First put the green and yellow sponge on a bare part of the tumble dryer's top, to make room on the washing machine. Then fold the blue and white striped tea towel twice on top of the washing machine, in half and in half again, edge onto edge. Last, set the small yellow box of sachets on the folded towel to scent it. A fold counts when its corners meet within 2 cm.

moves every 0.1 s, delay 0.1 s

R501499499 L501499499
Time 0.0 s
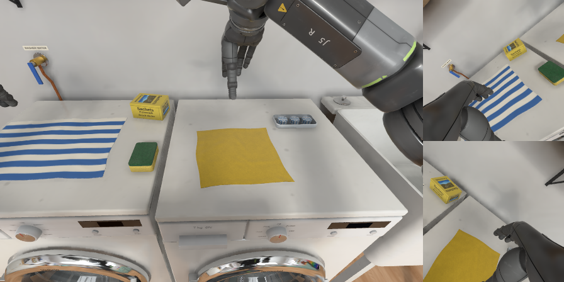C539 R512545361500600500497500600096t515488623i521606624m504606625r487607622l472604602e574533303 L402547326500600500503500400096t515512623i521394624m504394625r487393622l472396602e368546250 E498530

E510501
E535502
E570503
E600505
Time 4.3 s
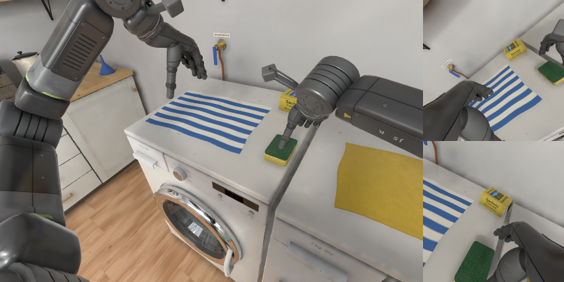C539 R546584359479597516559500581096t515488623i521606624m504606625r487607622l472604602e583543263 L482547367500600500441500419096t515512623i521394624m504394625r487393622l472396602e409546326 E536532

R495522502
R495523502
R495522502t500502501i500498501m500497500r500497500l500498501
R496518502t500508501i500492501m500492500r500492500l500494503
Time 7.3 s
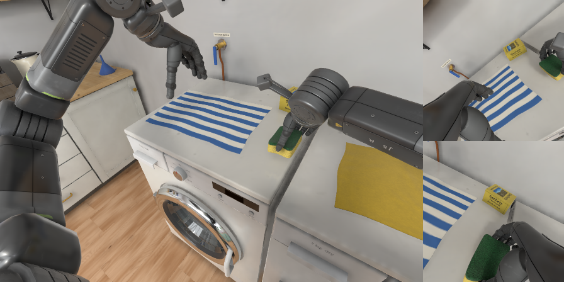C539 R545588358479597516559500581079t515500624i521593625m504593625r487589621l472589609e584545263 L482547367500600500441500419096t515512623i521394624m504394625r487393622l472396602e409546326 E536532

R526495462
R526498462
R521508469
R514518478
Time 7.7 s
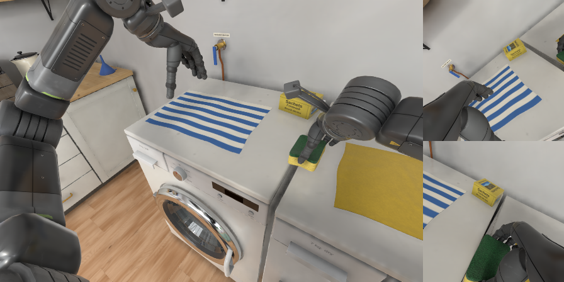C539 R555586344479596516559499581079t515500624i521593625m504593625r487589621l472589609e598544252 L482547367500600500441500419096t515512623i521394624m504394625r487393622l472396602e409546326 E536532

R506523489
R503522495
R500519498
R500513499
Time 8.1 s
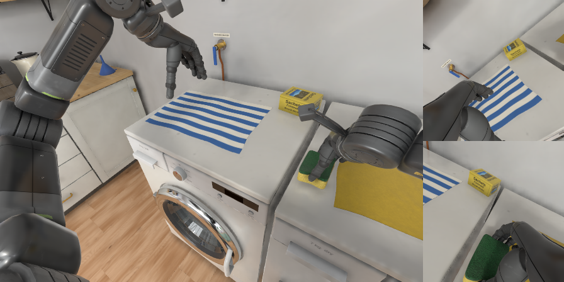C539 R558594339479597516559500581079t515500624i521593625m504593625r487589621l472589609e603548248 L482547367500600500441500419096t515512623i521394624m504394625r487393622l472396602e409546326 E536532

R500507499t500499501i500502501m500502501r500502501l500504499
Rt500493500i500508500m500508500r501508501l500510496
Rt500490499i500507500m500512500r500516500l500512495
Rt499492499i500508499m500510500r500514499l501508496
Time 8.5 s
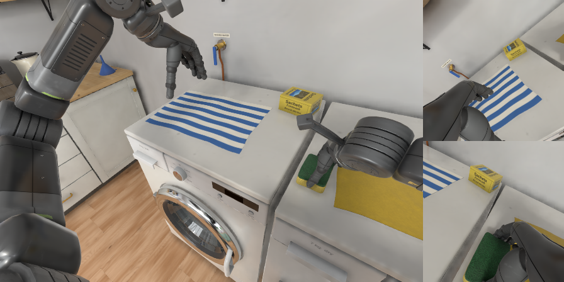C539 R558599339479597516559500581087t516495624i521597626m504596626r487593622l472594608e604550248 L482547367500600500441500419096t515512623i521394624m504394625r487393622l472396602e409546327 E536532

Rt499494499i500505499r500509499l500507496
Rt500499500l500504498
Rl499503498
hold
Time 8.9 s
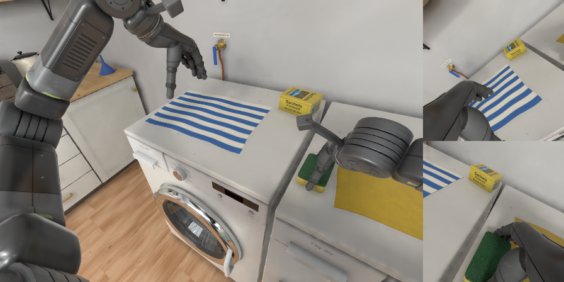C539 R558599338479597515559500581096t515486623i521605624m504606626r487607621l472603603e603550248 L482547367500600500441500419096t515512623i521394624m504394625r487393622l472396602e409546326 E536532

hold
hold
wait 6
Li501500500r500508501l500501501
Li502500500m501500500r500538496l502520507
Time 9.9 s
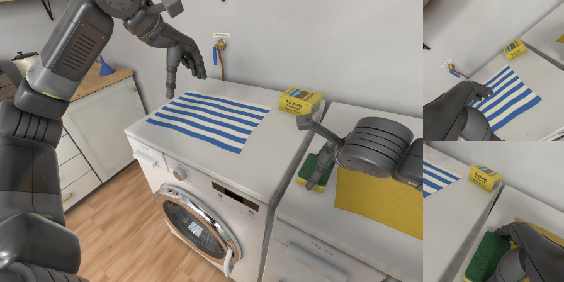C539 R558599339479597516559500581096t515487623i521606624m504606626r487607621l472601604e603550248 L482547367500600500441500419096t515512623i521394624m504394625r487393622l472396602e409546326 E536532

Li502500500m502500500r502563471l505552498
Lr502552450l507562471
Lr502525452l505540452
Lr501504474
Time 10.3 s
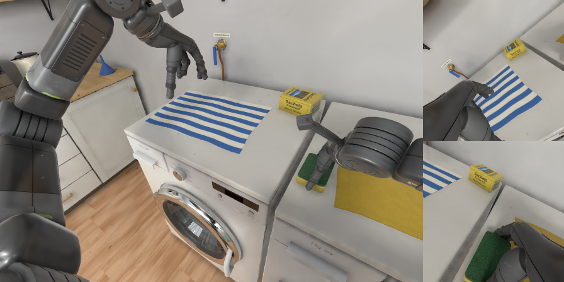C539 R558599339479597516559500581096t515487623i521606624m504606626r487607621l472601604e603550248 L482547367500600500441500419096t515512623i523394624m506394625r489456593l477449599e409546326 E536532

Ll500499483
Ll501500498
R501493498 L500502503t500495501i500509501m500506500r500500499l500500498
R503484496 L498508512500501500500t500489501i500514501m500511500
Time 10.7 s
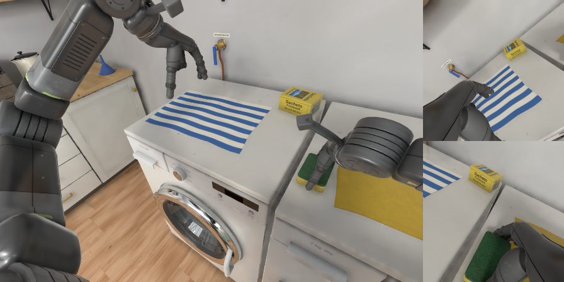C539 R558599339479597515559500581096t515487623i521606624m504606626r487607621l472601604e603550248 L482547367500600500441500419096t515512623i523394624m506394625r490460567l479461561e409546326 E536532

R506472494 L496514521500502500500t500489501i501514500m500512500l500499498
R509462492 L494518527501502500500t500487500i501511500m500512500
R511458485500498500500 L494520530501502500500t500488500i500512500m500512500
R512461473500495498500 L494520531501502499500t500487500i500512500m500512500
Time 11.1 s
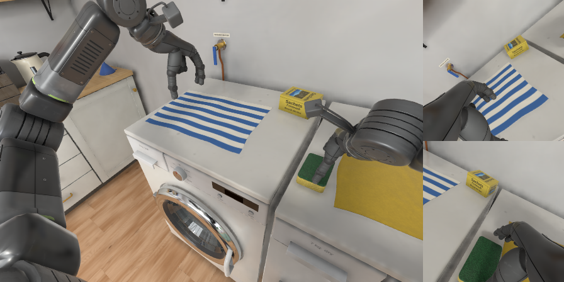C539 R560589337479597516559500581096t515487623i521606624m504606626r487607621l472601604e605545246 L480552375500600500439500421075t515499624i524411625m506407625r490460566l479461560e408548326 E536532

R513469462501491497500 L494520531501503499500t500488500i500505500m500512500
R513479455501489497500 L494520530t500496500i500504500m500505500
R512485451501488496500 L495520529501502500500t500497500m500504500
R512486450501488496500 L494520530501503500500t500501500i500501500m500501500
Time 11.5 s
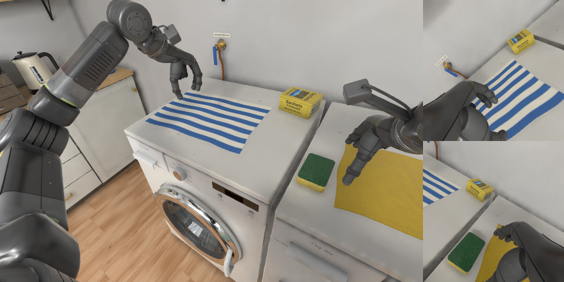C539 R566576323481597515550497587096t515487623i521606624m504606626r487607621l472601604e613539233 L478562389500600500437500423049t515485624i524421625m506421625r490460566l479461559e409551327 E536532

R511486452501488496500 L493520531t500494499i500503499m500504499r500500499l500500499
R510488456501489497500 L494521531501502500500t500499500i500501500m500501500l501500500
R508490464501491497500 L495520530501502499500t500496500i500502500m500502500
R507493473500493498500 L494521531501503499500t500500501i500499500m501500500l500500501
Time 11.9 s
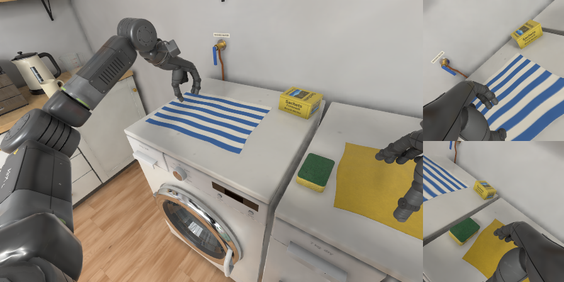C539 R570571304484598514534492594096t515487623i521606624m504606626r487607621l472601604e621539214 L475571402500600500434501425043t515483624i524425625m506424625r490460566l479461559e413553329 E536532

R504495483500495499500 L494522528i500499500
L495525524501502500500t500501500m500499500
L497525518501502500500
L498525512e506506502
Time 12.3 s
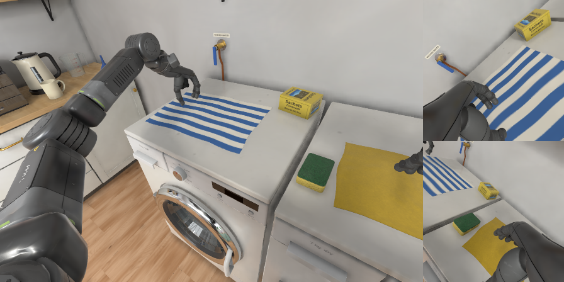C539 R572569296486598514527491596096t515487623i521606624m504606626r487607621l472601604e623539206 L473581414501600501431501428044t515483625i524424625m507424625r490460566l478461560e419556333 E536532

L499522507e503505501
L498519503e500507499
L500514500e499505499
L500506499
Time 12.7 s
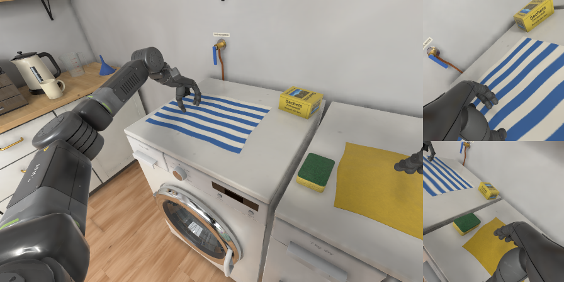C539 R572569296485598513527491596096t515487623i521606624m504606626r487607621l472601604e623539206 L472591418501600501430502428044t515483624i524424625m506424625r490460566l478461560e421558333 E536532

hold
hold
hold
hold
hold
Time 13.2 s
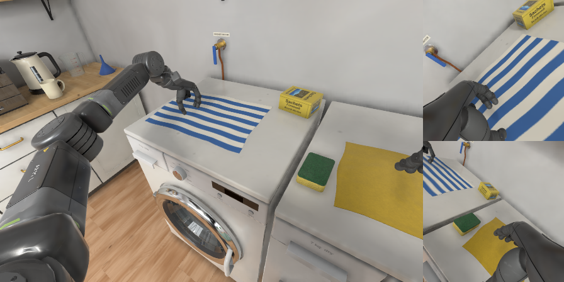C539 R572569296485598513527491596096t515487623i521606624m504606626r487607621l472601604e623539206 L472593418501600501430502428044t515483624i524424625m506424625r490460566l478461560e420558333 E536532

L501497497
hold
L500497498
hold
hold
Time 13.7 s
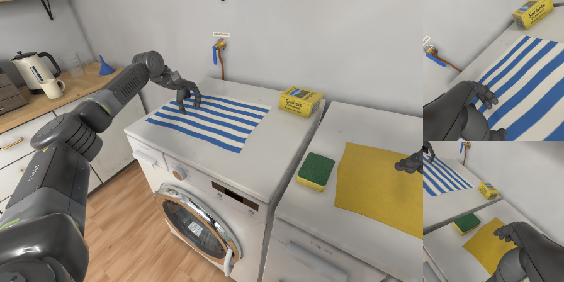C539 R572569296485598513527491596096t515487623i521606624m504606626r487607621l472601604e623539206 L472592418501600501430502428044t515483624i524424625m506424625r490460566l478461560e420558333 E536532

L501507499
L500515499
L500517498
L500513498
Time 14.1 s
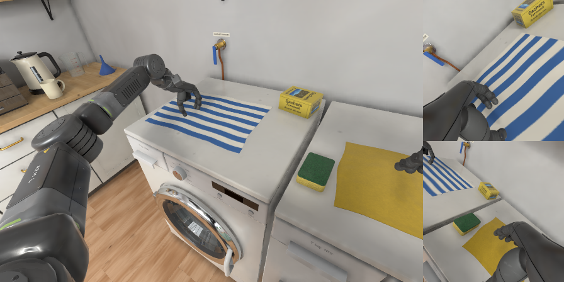C539 R572569296485598513527491596096t515487623i521606624m504606626r487607621l472601604e623539206 L472596418501600501430502428044t515483624i524424625m506424625r490460566l478461560e420559333 E536532

L500511499
L500509499
L500505499
hold
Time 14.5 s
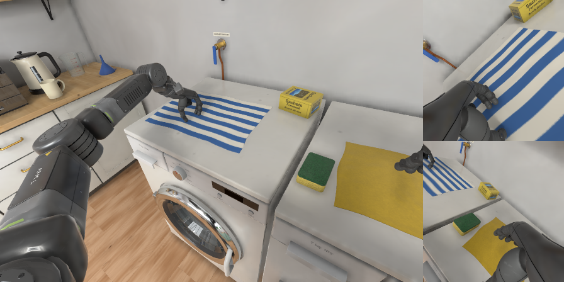C539 R572569296485598513527491596096t515487623i521606624m504606626r487607621l472601604e623539206 L472601418502600501430502428045t515483624i524424625m506424625r490460566l478461560e419561332 E536532

hold
hold
L498501489500499500500
L496501479
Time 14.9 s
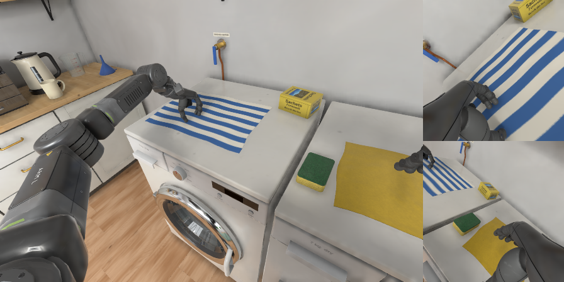C539 R572569296485598513527491596096t515487623i521606624m504606626r487607621l472601604e623539206 L472601418501600501430502428044t515483624i524424625m506424625r490460566l478461560e420562333 E536532

L493501471501498500500
L493501468500498500500
L492501466500497500500
L493501467
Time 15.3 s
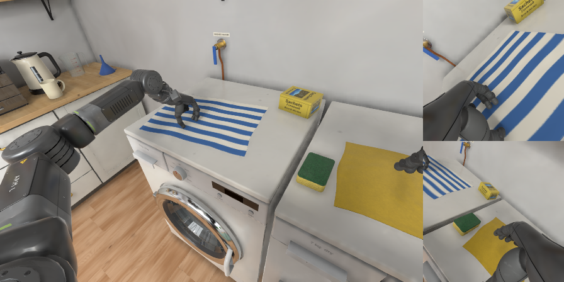C539 R572569296485598513527491596096t515487623i521606624m504606626r487607621l472601604e623539206 L470601409501600502432502427042t514481624i524424625m506424625r490460566l478461560e409561327 E536532

L493501467499497500500t501503501
L493501468499497500500
L494501471t502504501
L495501477500499500500
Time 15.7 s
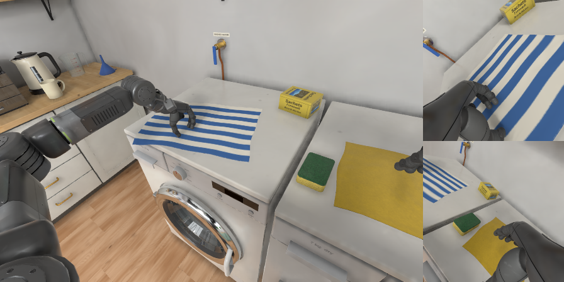C539 R572569296485598513527491596096t515487623i521606624m504606626r487607621l472601604e623539206 L467601394501600502435502424043t514481624i524424625m506424625r490460566l478461560e398558319 E536532

L497501486500499500500t502504500
L498500493
L498491497
L496481497500500499500
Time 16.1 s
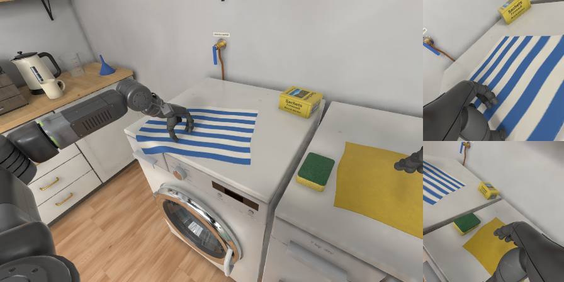C539 R572569296485598513527491596096t515487623i521606624m504606626r487607621l472601604e623539206 L466601390501600502436502423045t516484625i524424625m506424625r490460566l478461560e394556315 E536532

L488475496503501497500t499500500
L479476494506502494500t499498500
L470486493509503491500
L465496492512503488500
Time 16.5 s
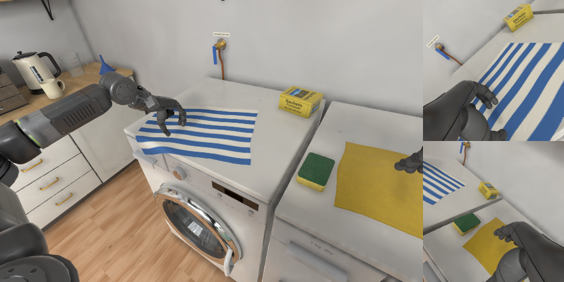C539 R572569296485598513527491596096t515487623i521606624m504606626r487607621l472601604e623539206 L461593389505600506435508424046t516484625i524424625m506424625r490460566l478461560e390554310 E536532

L463502491513504487500
L462503491513504487500e479493461
L461503492513503487500
L461504493513503487500
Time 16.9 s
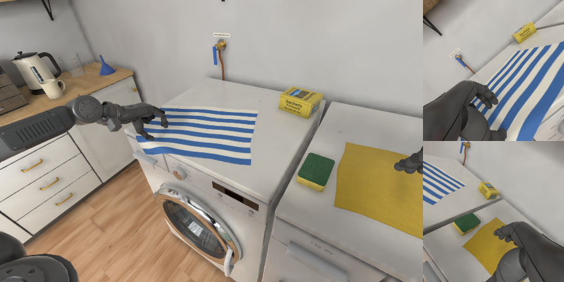C539 R572569296485598513527491596096t515487623i521606624m504606626r487607621l472601604e623540206 L445594386526594524435535432045t515483625i524424625m506424625r490460566l478461560e380548294 E536532

L461505492512504487500
L462505492513504487500
L463505492513504487500
L464505492513504488500e503551481
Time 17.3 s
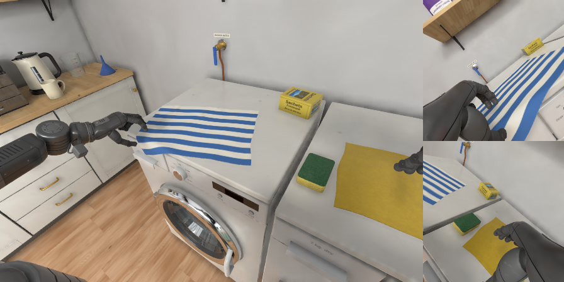C539 R572569296485598513527491596096t515487623i521606624m504606626r487607621l472601604e623540206 L429596384544581539442559444045t515483625i524424625m506424625r490460566l478461560e375559281 E536532

L467505493512504489500e508553487
L471504494511504490500e512548494
L477503495508503492500e512536499
L485501496506502494500e509522501
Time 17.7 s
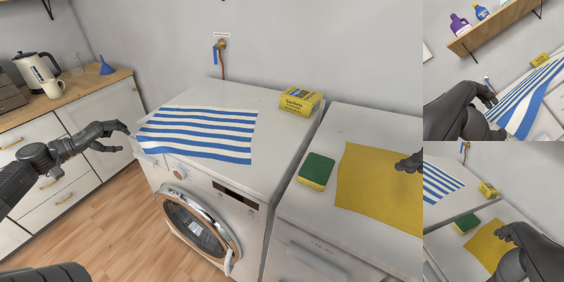C539 R572569296485598513527491596096t515487623i521606624m504606626r487607621l472601604e623540206 L416597382558565548450576458045t515483625i524424625m506424625r490460566l478461560e377580275 E536532

L493501498e505511501
L498499499
hold
hold
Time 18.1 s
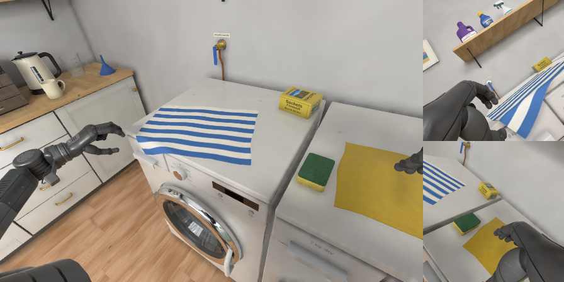C539 R572569296485598513527491596096t515487623i521606624m504606626r487607621l472601604e623540206 L413598381561561550452579462045t515483625i524424625m506424625r490460566l478461560e380586275 E536532

L505496503498499503500
L511493508495499505500e497489506
L517489512492498509500
L521487516490498511500
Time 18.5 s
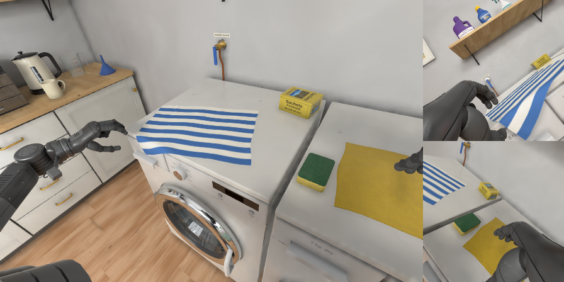C539 R572569296486598513527491596096t515487623i521606624m504606626r487607621l472601604e623539206 L416596384558567547449575457045t515483625i524424625m506424625r490460566l478461560e379584276 E536532

L524486517489497513500
L526486519489497513500
L526489519489497513500
L527493520488497513500
